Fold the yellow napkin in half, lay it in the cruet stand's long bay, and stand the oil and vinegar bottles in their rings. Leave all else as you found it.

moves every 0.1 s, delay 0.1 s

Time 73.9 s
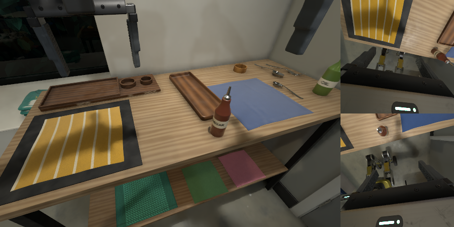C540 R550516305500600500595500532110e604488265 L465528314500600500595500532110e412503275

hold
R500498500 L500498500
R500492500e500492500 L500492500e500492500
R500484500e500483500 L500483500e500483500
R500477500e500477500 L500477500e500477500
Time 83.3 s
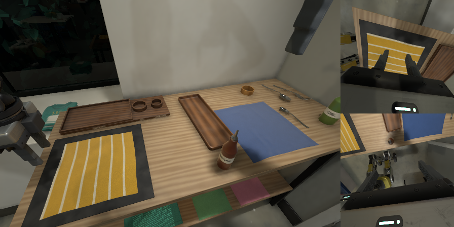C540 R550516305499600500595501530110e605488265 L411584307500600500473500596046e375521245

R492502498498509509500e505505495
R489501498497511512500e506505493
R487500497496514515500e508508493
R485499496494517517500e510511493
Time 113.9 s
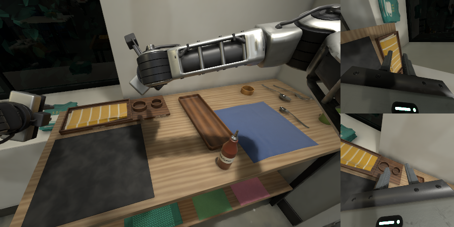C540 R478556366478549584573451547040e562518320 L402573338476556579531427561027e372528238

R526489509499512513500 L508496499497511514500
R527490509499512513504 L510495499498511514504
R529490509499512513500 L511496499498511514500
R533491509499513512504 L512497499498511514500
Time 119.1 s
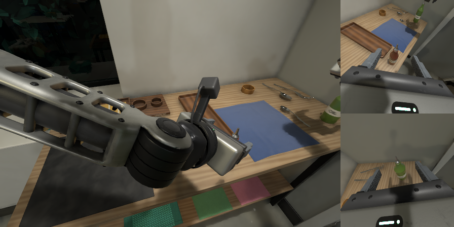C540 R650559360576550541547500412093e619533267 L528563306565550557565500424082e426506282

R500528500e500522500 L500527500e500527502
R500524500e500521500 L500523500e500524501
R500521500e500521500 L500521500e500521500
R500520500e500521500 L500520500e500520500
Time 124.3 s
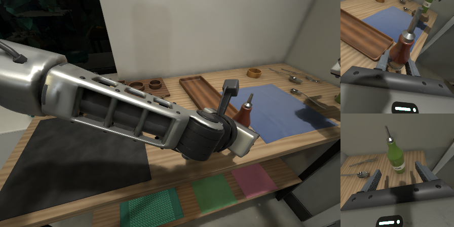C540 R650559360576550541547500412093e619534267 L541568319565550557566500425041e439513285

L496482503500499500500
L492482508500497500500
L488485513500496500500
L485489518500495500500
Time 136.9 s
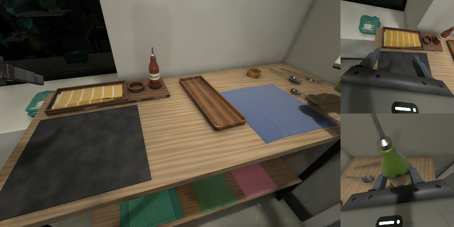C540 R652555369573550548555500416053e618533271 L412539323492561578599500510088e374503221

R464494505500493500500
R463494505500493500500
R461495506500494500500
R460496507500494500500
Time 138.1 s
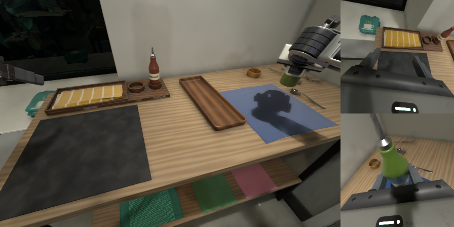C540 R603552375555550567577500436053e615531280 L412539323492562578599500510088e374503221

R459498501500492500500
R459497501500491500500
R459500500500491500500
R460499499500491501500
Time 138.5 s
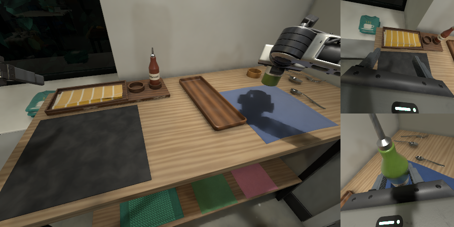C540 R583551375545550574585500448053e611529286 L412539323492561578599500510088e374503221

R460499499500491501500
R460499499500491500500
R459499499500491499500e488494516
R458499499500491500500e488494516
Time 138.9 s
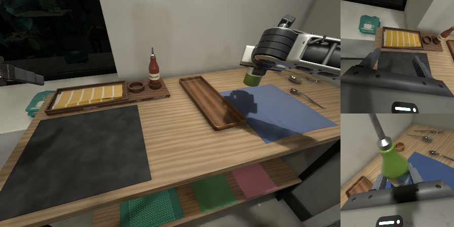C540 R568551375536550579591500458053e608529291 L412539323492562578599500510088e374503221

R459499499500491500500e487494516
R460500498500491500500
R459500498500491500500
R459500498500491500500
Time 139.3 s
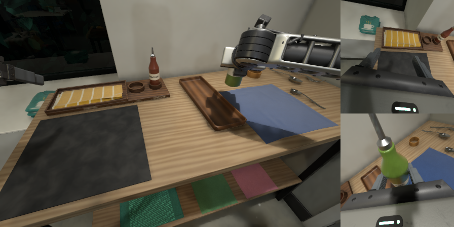C540 R548551374524550583596500472053e601526300 L412539323492561578599500510088e374503221

R460499498500491500500
R460498497500491500500e482493515
R459499497500492500500
R459498497500492500500
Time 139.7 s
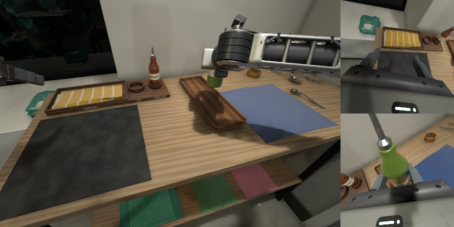C540 R533551373515550585599499483053e595524305 L412539323492562578599500510088e374503221

R460500497500491500500
R461500496500491501500
R461499495500492501500
R460500493500492500500e478494512
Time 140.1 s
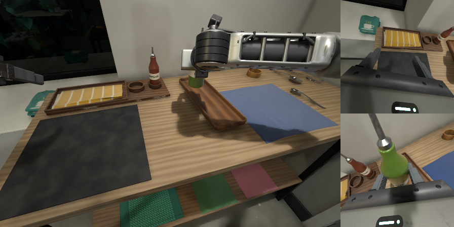C540 R514551372503550586600500497053e584523313 L412539323492561578599500510088e374503221

R460501493501491500500
R461501494501491500500
R461502495500492500500
R460502495500492500500
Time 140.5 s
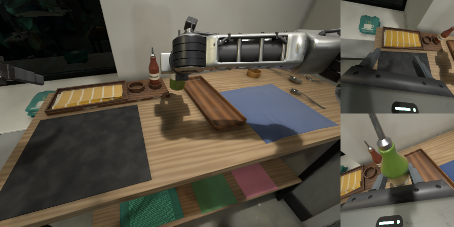C540 R499551369493550586600500508053e576522316 L412539323492561578599500510088e374503221

R459502496500492500500e471499509
R460502498500493500500e473496507
R461503501500493500500
R463504506500493500500
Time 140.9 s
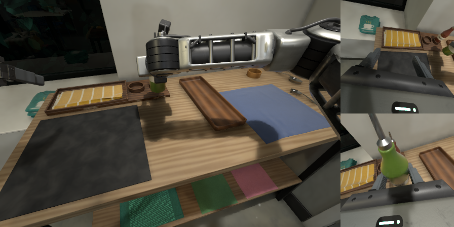C540 R479553369483550585598500520053e561522321 L412539323492562578599500510088e374503221

R465503512500494500500
R469504518500496501500
R473504522501497501500
R479505524501498500500e481503501
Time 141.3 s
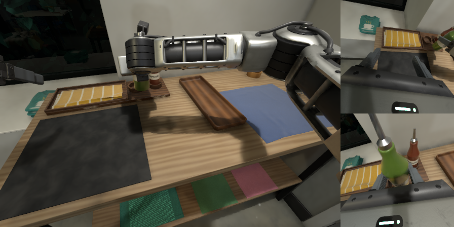C540 R467555374478550583597500526053e552524322 L412539323492561578599500510088e374503221

R485505524e484501500
R490504523500499500500
R494505521
R496504517
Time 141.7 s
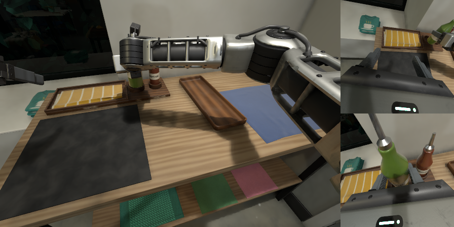C540 R460557385476550583596500528053e543526322 L412539323492562578599500510088e374503221

R497504514
R497502511
R498501508
R499500505
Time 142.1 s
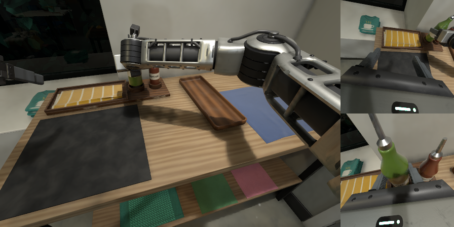C540 R459559390476550583596500528053e541527322 L412539323492562578599500510088e374503221

R500500503
hold
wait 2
R500500499
R500501498
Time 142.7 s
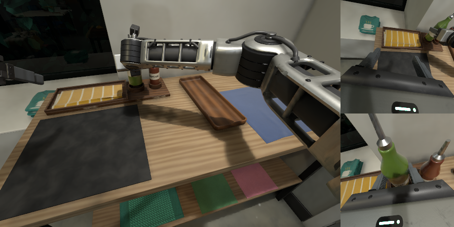C540 R459559391476550583596500528053e540528322 L412539323492561578599500510088e374503221

R500501497
R500501498
R500502499
R501503500
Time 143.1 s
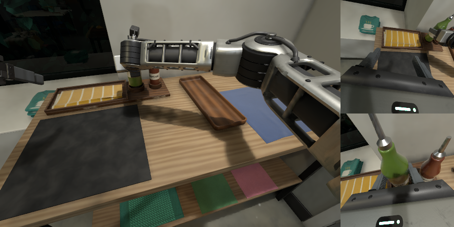C540 R459560390476550583596500528053e540528322 L412539323492561578599500510088e374503221

R501504500
R500504500
R500504500
R500503500
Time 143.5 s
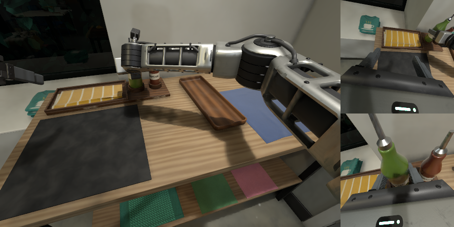C540 R459562390476550583596500528053e540529322 L412539323492562578599500510088e374503221

R500502500
hold
hold
hold
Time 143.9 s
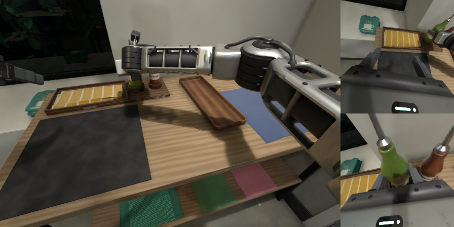C540 R459563391476550583596500528053e540530322 L412539323492561578599500510088e374503221

R500500499
R500501499
R500502500
R500503500
R500503500
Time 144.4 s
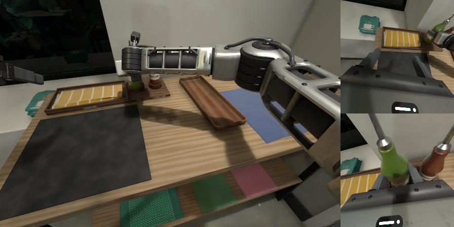C540 R459564391476550583596500528053e540530322 L412539323492561578599500510088e374503221

R500503500
R500503500
hold
R500501499
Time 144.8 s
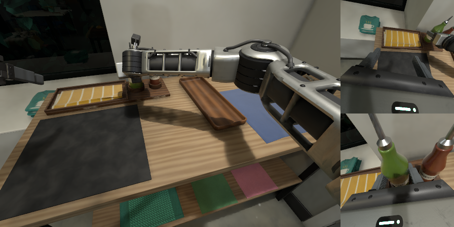C540 R459565391476550583596500528053e540531322 L412539323492561578599500510088e374503221

hold
hold
R500499500500500500505
R500499500500500500514
R500499500499500500505
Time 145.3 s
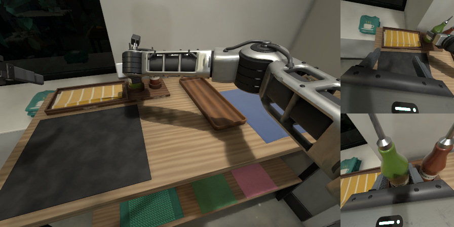C540 R459565391476550583596499528065e540531322 L412539323492561578599500510088e374503221

Re499496500
hold
R499500500500500500508
hold
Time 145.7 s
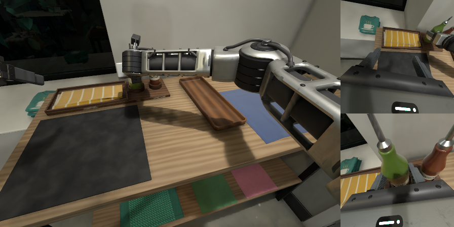C540 R459565391476550583596500528058e540530322 L412539323492561579599500510088e374503221

R500500500
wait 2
R500499499
R501499497
R502497495
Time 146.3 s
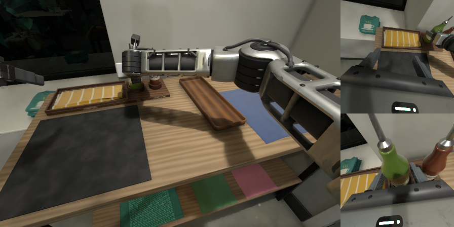C540 R459565390476550583596500528066e540530322 L412539323492561578599500510088e374503221

R502496493
R503493489
R504491485
R505489481
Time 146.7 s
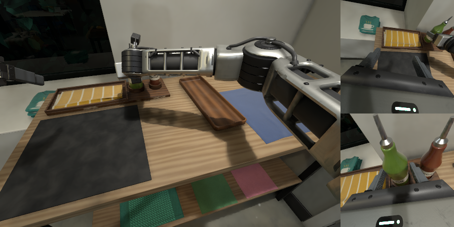C540 R460564387476550583596500528066e542529322 L412539323492561578599500510088e374503221

R506488478
R507486475e512488499
R508484474500500500503
R509482472
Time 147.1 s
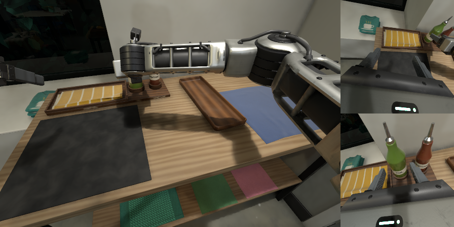C540 R462558378476550583596500528066e547526322 L412539323492562578599500510088e374503221

R511481470500501500507
R516482471
R522483475499501500506e520488497
R528485479498502500500e524489496
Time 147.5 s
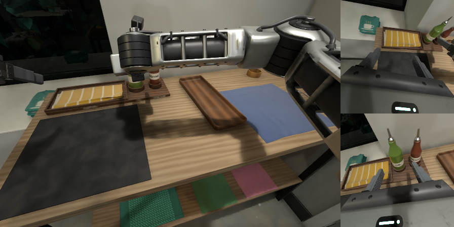C540 R469549364476550583596500527083e555520321 L412538323492561578599500510088e374503221

R531486483498502500506e527490494
R533489487498502499500
R535490491499502499505
R537491494498503499500
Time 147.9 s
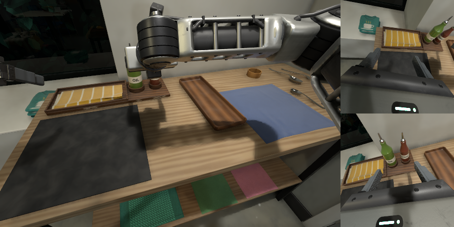C540 R480544358478552583597500525088e564517319 L412539323492562578599500510088e374503221

R538492496498503500504
R538494498498503500500
R538495499498502499504e534500484
R537496501498502499500e533499482
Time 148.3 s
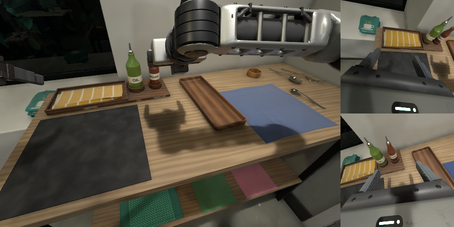C540 R496541355482554582598500522097e578518314 L412539323492561578599500510088e374503221

R536497502498503500503
R535498503498503500500
R534497504498503499503
R531498504
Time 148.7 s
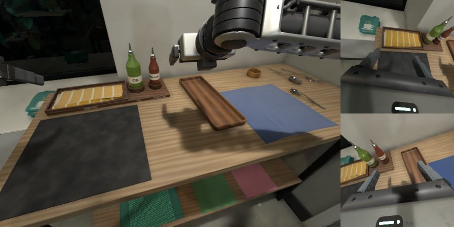C540 R512539356485556581598501518104e592519307 L412539323492561578599500510088e374503221

R527498504499502500500
R523499504499502500500
R519499504499502500500
R515500504
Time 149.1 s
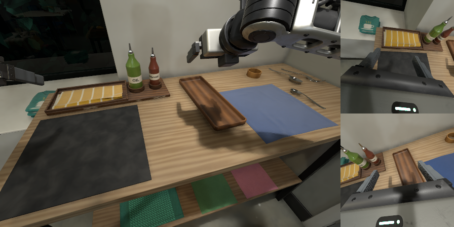C540 R524538358487558581599500515107e600522300 L412539323492561578599500510088e374503221

R512500503499501500500
R508500502
R504500501
hold
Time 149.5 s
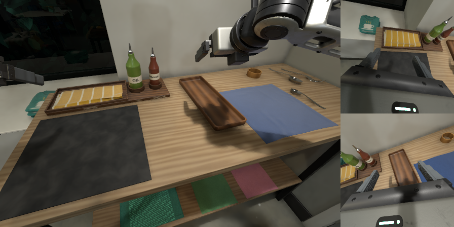C540 R529538359488559580599500514107e603523296 L412539323492561578599500510088e374503221

hold
R500500500
hold
hold
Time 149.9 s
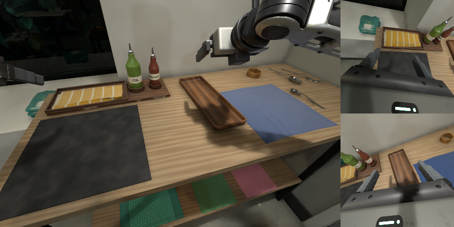C540 R529539359488559580599500514107e603523296 L412539323492561578599500510088e374503221

hold
hold
hold
hold
